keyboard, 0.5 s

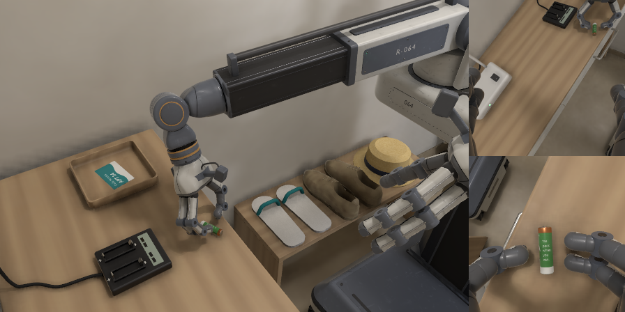R -45 643 552, 30 90 -32, -51 -13 -85, 32, tips 0 -25 129, 12 24 131, -12 24 131. L 179 367 348, -70 71 8, 40 30 87, 126, tips 0 75 145, 12 -74 147, -12 -74 147. Camera 662, 0 64 77, 100 0 0

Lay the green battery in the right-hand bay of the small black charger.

R> f11 s1 q1 x8 thumb 0 4 0 index 0 -4 -1 middle 0 -4 -1
